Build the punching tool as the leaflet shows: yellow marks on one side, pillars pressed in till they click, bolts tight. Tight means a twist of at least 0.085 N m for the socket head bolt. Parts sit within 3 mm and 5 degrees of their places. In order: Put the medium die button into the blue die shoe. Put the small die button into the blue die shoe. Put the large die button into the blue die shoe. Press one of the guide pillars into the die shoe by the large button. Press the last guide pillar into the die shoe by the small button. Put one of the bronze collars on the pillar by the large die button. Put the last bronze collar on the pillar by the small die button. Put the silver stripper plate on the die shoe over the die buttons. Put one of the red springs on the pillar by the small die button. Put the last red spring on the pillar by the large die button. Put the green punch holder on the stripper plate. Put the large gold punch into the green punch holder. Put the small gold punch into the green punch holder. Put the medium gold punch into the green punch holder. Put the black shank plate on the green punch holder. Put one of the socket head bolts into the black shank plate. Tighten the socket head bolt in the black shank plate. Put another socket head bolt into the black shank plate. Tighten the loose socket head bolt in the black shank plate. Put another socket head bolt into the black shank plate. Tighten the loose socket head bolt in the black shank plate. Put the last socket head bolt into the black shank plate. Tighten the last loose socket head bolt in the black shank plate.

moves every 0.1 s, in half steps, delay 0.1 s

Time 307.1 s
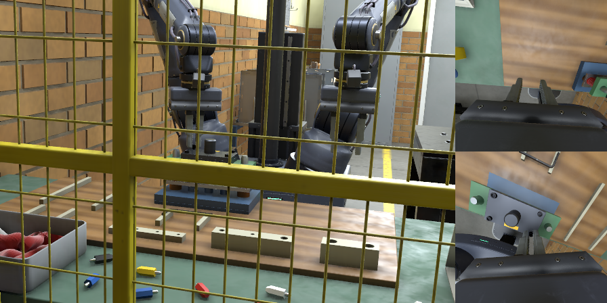C511 R485559565500600500400500501008e456467630 L563553532500600500404500526036e598468596

R500500500498618500500
R500500502498618500500
R500500500498618500500
R500500500500618500500
R500500502500618500500
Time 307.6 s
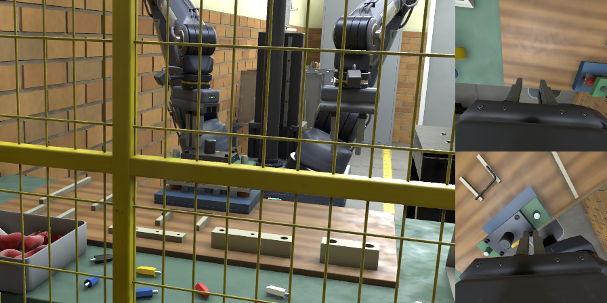C511 R485559565500600500441500581008e458466630 L563553532500600500404500526036e598468596

R500500502498616500500
R500500502498620500500
R500500502500616500500
R500500502500610500515
R500500502500570500507
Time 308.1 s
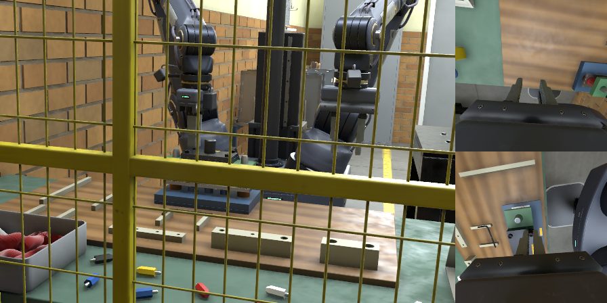C511 R485559565500600500549500587008e462465631 L563553532500600500404500526036e598468596

R500500502498530500500
hold
R498498502
hold
hold
hold
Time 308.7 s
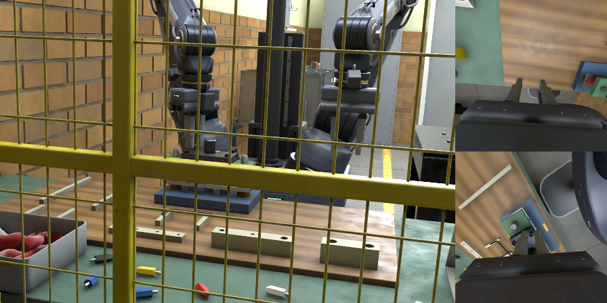C511 R485559565500600500567500574015e462465631 L563553532500600500404500526036e598468596

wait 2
R500500502500454500500
R500500502500408500500
R500498502500384500500
R500498502500384500500
R500498502500382500500
